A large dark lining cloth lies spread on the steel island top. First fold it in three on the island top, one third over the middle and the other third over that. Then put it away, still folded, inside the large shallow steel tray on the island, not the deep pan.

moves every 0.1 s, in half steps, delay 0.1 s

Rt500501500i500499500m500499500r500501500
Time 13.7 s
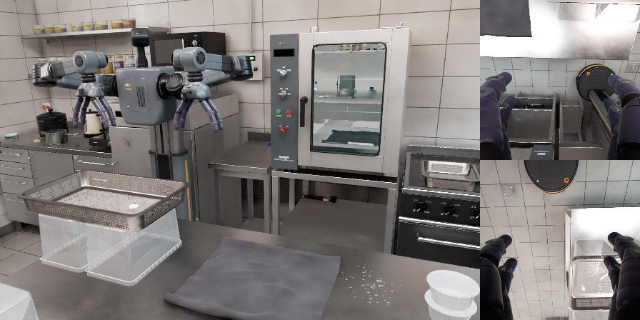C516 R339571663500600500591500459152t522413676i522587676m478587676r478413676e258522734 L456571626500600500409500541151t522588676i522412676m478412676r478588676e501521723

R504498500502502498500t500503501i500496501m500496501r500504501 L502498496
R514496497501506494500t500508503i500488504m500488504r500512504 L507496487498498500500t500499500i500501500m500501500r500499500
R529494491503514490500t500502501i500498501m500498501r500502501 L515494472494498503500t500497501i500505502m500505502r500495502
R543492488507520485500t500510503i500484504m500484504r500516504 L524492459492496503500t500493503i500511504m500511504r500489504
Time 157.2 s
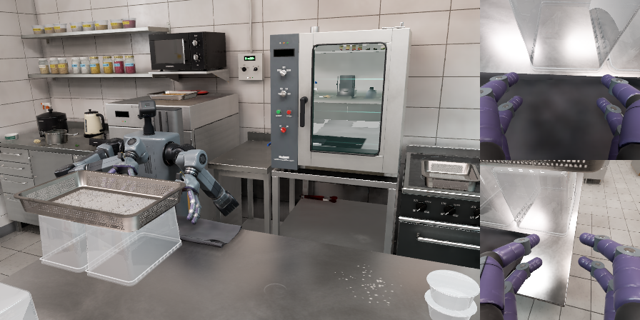C516 R358646650483557419402499520064t522459676i522541676m478541676r478459676e272650724 L431658606471571436409500541132t522575676i522425676m478425676r478575676e476692717

R509502489 L546492475494498503500t500496500i500504500m500504500r500496500
R509502491 L546492475494500503500t500496502i500509502m500509502r500491502
R507504491 L544492475492500503500t500501500i500502500m500503500r500497500e504498502
R507504491498498500500 L546492475492500503500t500499500i500503500m500504500r500496500
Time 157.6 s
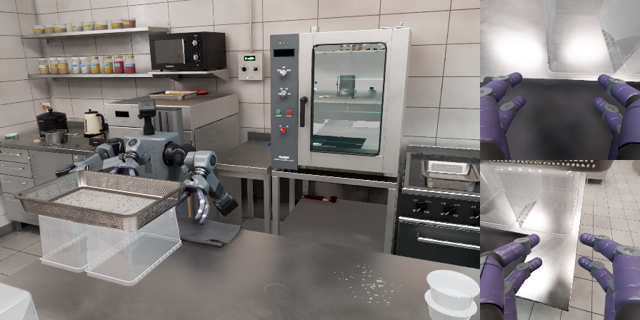C516 R360646647484557419402499519064t522459676i522541676m478541676r478459676e273650723 L441656600469567432409500541120t522570677i522431677m478432677r478568677e475692717

R507502491e502492498 L546492475494500503500t500498499i500501499m500502499r500498499
R509502489 L544492475494498503500t500493499i500503499m500504499r500496499
R511504487 L542494478494498501500t500496500i500503500m500504500r500496500
R514506482498498500500 L540496478492500501500t500497500i500504500m500505500r500495500
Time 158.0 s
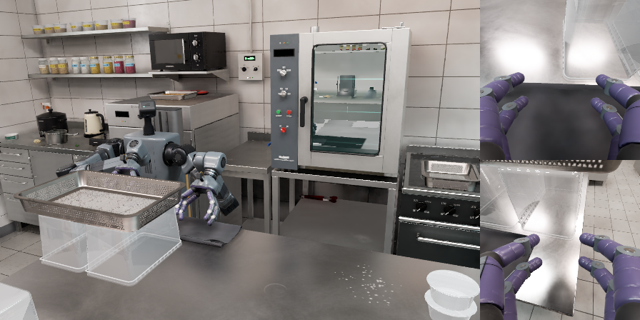C516 R362647645484556419402499518064t522459676i522541676m478541676r478459676e274649722 L451655595468563429409500541113t522566676i522433676m478436676r478564676e476691716

R522508478e521518494 L534498478494500503500t500498500i500505500m500505500r500495500
R525510473e537532490 L528502481494498503500t500493500m500505500r500495500
R527512469498500500500e541538492 L526504483494498503500t500497500i500504500m500504500r500496500
R527514469496500500500e544538493 L526506483496500502500t500494500i500505500m500505500r500495500
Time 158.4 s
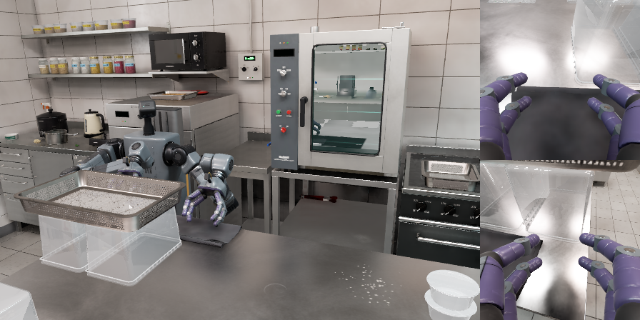C516 R367649639485556418402499518064t522459676i522541676m478541676r478459676e280652720 L458655590467560427409500541103t522561676i522438676m478441676r478559676e476691715

R529512471e544536495 L526502483494500501500t500498500m500505500r500495500
R529512471496502500500e546534495 L526504483494500501500t500494500i500505500m500505500r500495500
R529512469e546532497 L526504483496500502500t500498500i500505500m500504500r500496500
R529512469496500500500e544530499 L526504481496500502500t500494500i500505500m500505500r500495500
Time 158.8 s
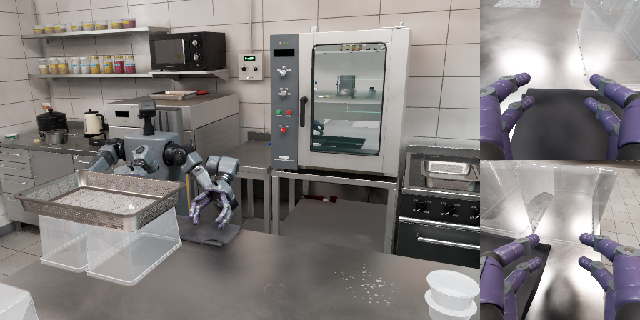C516 R373652632484554418402499519064t522459676i522541676m478541676r478459676e290660719 L464656586466557425409500541093t522556676i522443676m478447676r478553676e475692715

R529512469e536516498 L526504483494498501500t500498500i500505500m500505500r500495500
R527512469496500500500 L524504483494498501500t500493500i500505500m500505500r500495500
R527512469496500500500 L526504483496500502500t500495500i500505500m500504500r500496500
R527512469496500500500 L526504483496500502500t500495500i500505500m500505500r500495500
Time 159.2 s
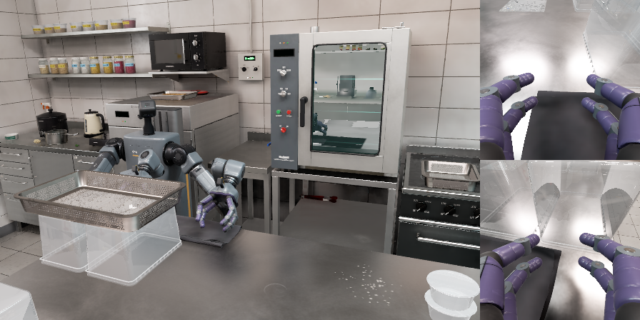C516 R380654625483553417402499519064t522459676i522541676m478541676r478459676e299663718 L469657582466554423409500541081t522550676i522449676m478452676r478548676e475691714

R527512471496500500500 L524504483494500503500t500495500i500505500m500504500
R525510473 L523502486t500495500i500505500m500504500r500496500
R520506480e514494497 L517502488496498500500t500499500i500502500m500502500r500498500
R511504487498500498500e506490495 L511502493t500491499i500513498m500514498r500486498
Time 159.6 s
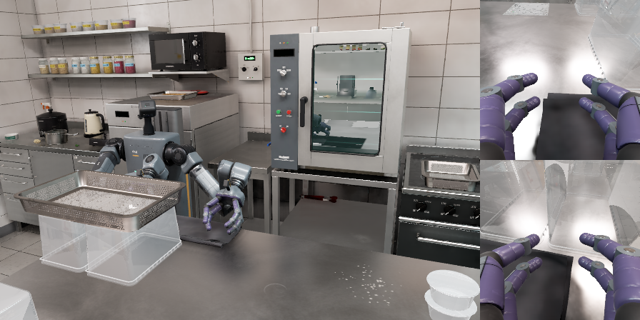C516 R385657619483551416402499520064t522459676i522541676m478541676r478459676e305662717 L475657578465551421409500541070t522544676i522455676m478457676r478543676e475690713

Re500496498 L504500498t500498500i500503500m500501500r500499500
R502500500 L500496500500500500500t500491499i500511499m500510499r500490499
Lt500503501i500496501m500494501r500506501
L500500500
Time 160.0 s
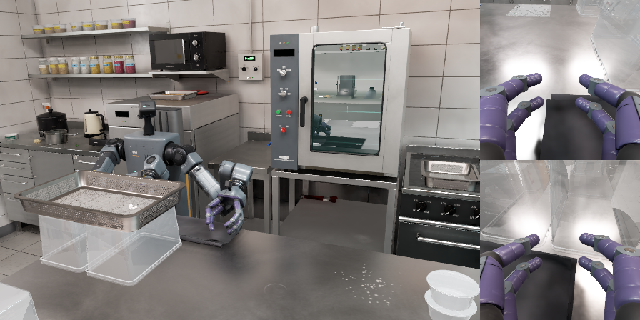C516 R386657618483550415402500520064t522459676i522541676m478541676r478459676e306661716 L476657578465550421409500541055t522537675i522464675m478464675r478536675e475690713

hold
R498500500
hold
R496500502
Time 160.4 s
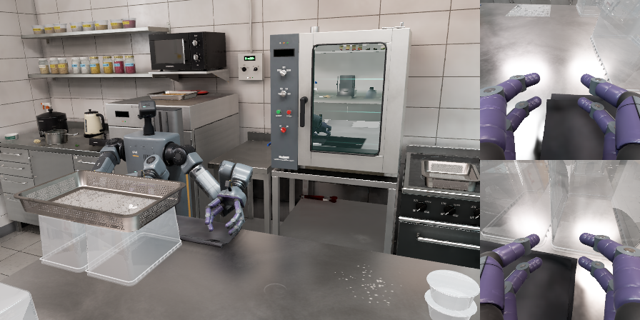C516 R386657618483550415402500519064t522459676i522541676m478541676r478459676e306661716 L476657578465550421409500541065t522542676i522458676m478458676r478542676e475690713

hold
hold
hold
R500504500 L500504500
R498508500 L500510500
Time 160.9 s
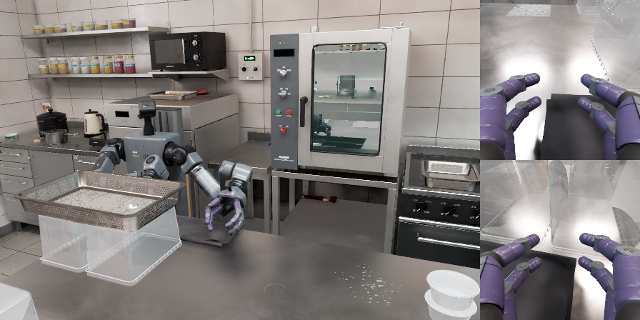C516 R386657618483551415402500519064t522459676i522541676m478541676r478459676e305661716 L476657578465550421409500541065t522542676i522458676m478458676r478542676e475690713

R496516502 L500516502500500502500
R494522503 L500522502
R494526503498500498500e497528510 L500526500500500502500
R494526503e504540516 L500526500
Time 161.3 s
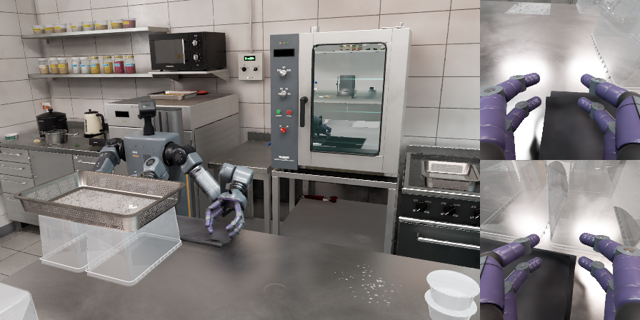C516 R385661618483550415402500519064t522459676i522541676m478541676r478459676e305663717 L476661578465550421409499541065t522542676i522458676m478458676r478542676e474692714

R494526503500500498500e501534514 L500526502
R494524503500500498500 L500524502502500502500
R496520500 L500518500
R498512500e503518510 L500512500
